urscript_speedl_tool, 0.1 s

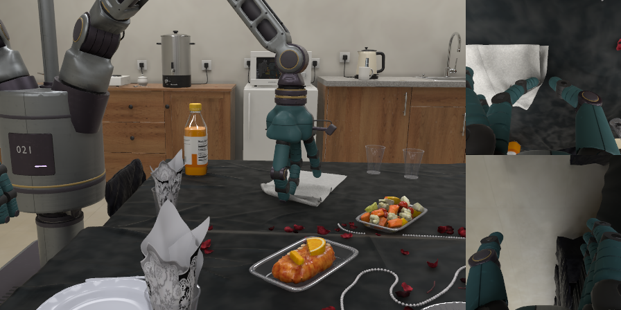R -584 316 886, 0 100 0, 100 0 -8, 202, tips 0 -119 232, 37 116 235, 0 116 235, -37 116 235. L 150 366 1196, -1 100 -1, -44 -1 -90, 25, tips 0 29 232, 37 -161 209, 0 -25 235, -37 -161 210. Camera 364, 0 22 98, 100 0 0

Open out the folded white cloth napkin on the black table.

speedl(in_tool([0.000, 0.000, 0.000, 0.00, 0.00, 0.00]), a=5) # right
rq_move(0) # right
set_thumb([0.000, 0.000, 0.000]) # right
set_index([0.000, 0.000, 0.000]) # right
set_middle([0.000, 0.000, 0.000]) # right
set_ring([0.000, 0.000, 0.000]) # right
speedl(in_tool([0.000, 0.000, 0.000, 0.00, 0.00, 0.00]), a=5) # left
rq_move(224) # left
set_thumb([0.000, 0.000, 0.000]) # left
set_index([0.000, 0.000, 0.000]) # left
set_middle([0.000, 0.000, 0.000]) # left
set_ring([0.000, 0.000, 0.000]) # left
